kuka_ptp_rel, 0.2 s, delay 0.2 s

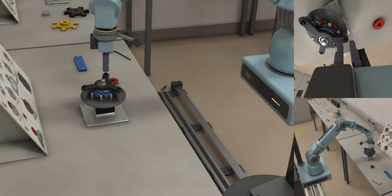R joints -2 46 -6 83 -10 59 -10, 659 -19 130, 2 0 -100, -20 -98 0, 15. Torso joints 532. Base. Camera 921 1213 743, -26 -83 -49, -96 29 2

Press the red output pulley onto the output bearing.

PTP_REL {A1 0.88, A2 -0.64, A3 -0.31, A4 0.90, A5 -0.48, A6 0.18, A7 -0.98}
GRIP(30.2)
